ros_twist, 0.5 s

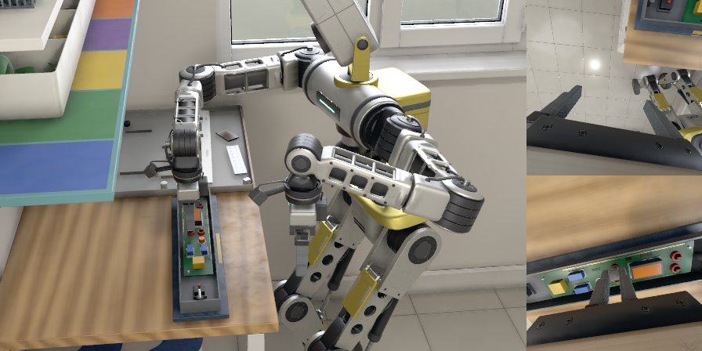R 463 2 61, 0 0 -100, -29 -96 0, 17. L 358 380 199, 0 0 -100, -42 -91 0, 110. Base. Camera 894 1469 1075, -33 -80 -51, -92 39 -1

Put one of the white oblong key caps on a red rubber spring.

right_twist: {linear: {x: 0.000, y: -0.001, z: -0.005}, angular: {x: 0.00, y: 0.00, z: 0.00}}
right_gripper: {position: 0.008}
left_twist: {linear: {x: 0.000, y: 0.000, z: 0.000}, angular: {x: 0.00, y: 0.00, z: 0.00}}
left_gripper: {position: 0.110}
cmd_vel: {linear: {x: 0.000, y: 0.000}, angular: {z: 0.000}}
